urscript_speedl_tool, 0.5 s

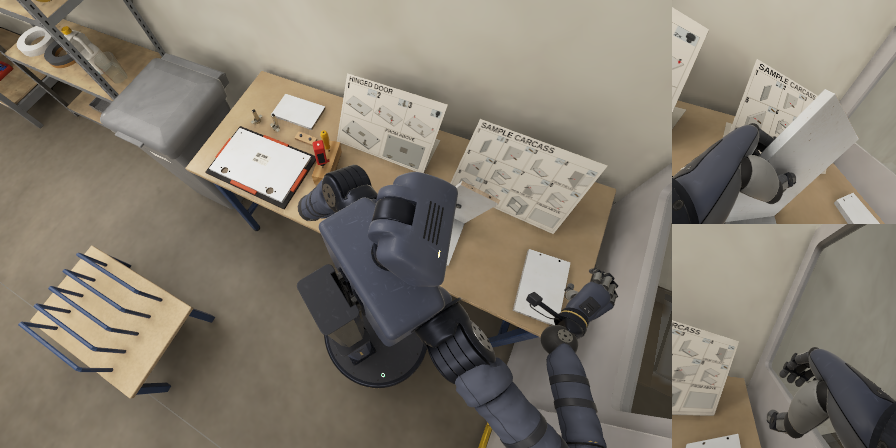R 554 968 228, 37 74 56, 69 -62 37, 49, tips 15 15 124, 21 79 125, 4 79 125, -12 80 121, -28 81 109. L 317 1136 563, 85 33 -40, -47 14 -87, 9, tips 15 -33 124, 20 -58 125, 5 -56 126, -13 -54 122, -28 -54 110. Base. Camera 1282, -10 91 40, 99 11 0

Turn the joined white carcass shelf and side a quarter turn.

speedl(in_tool([0.000, 0.000, 0.000, 0.00, 0.00, 0.00]), a=5) # right
rq_move(124) # right
set_thumb([0.000, 0.000, 0.000]) # right
set_index([0.000, 0.000, 0.000]) # right
set_middle([0.000, 0.000, 0.000]) # right
set_ring([0.000, 0.000, 0.000]) # right
set_little([0.000, 0.000, 0.000]) # right
speedl(in_tool([-0.055, 0.010, -0.065, 0.09, 0.51, 0.00]), a=5) # left
rq_move(255) # left
set_thumb([0.000, 0.000, 0.000]) # left
set_index([0.000, 0.000, 0.000]) # left
set_middle([0.000, 0.001, -0.002]) # left
set_ring([0.002, 0.003, -0.001]) # left
set_little([0.000, 0.000, 0.000]) # left
set_base([0.000, 0.000, 0.000])
